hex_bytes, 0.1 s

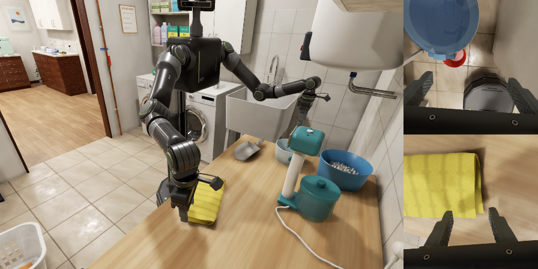R -30 478 425, 3 99 12, -24 12 -96, 52. L 584 442 1042, 0 100 0, -58 0 -81, 110. Camera 1416, 1 47 88, 100 -3 0

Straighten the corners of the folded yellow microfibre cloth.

7FC80C84E8087FF7FAB76800800800800800800000
